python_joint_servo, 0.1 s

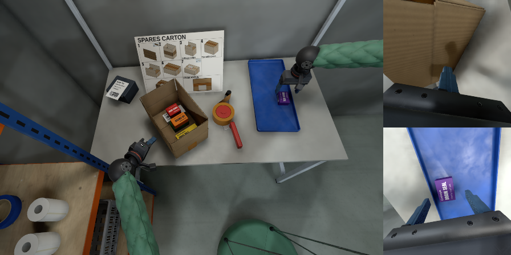R joints 49 66 -78 97 69 -66 68, 672 -498 81, 0 0 -100, 55 83 0, 85. L joints 10 17 -9 92 64 -59 16, 796 176 86, 48 -71 -52, -3 58 -81, 0. Torso joints 916. Base. Camera 414 157 845, 40 -19 -90, -52 -85 -6
right.servo_j([0.852, 1.147, -1.361, 1.696, 1.204, -1.160, 1.179])
right.gripper.move(0.085)
left.servo_j([0.173, 0.299, -0.162, 1.597, 1.125, -1.036, 0.276])
left.gripper.move(0.000)
torso.move(0.916)
base.move(0.000, 0.000, 0.000)

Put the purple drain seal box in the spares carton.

right.servo_j([0.830, 1.126, -1.364, 1.665, 1.192, -1.135, 1.173])
right.gripper.move(0.061)
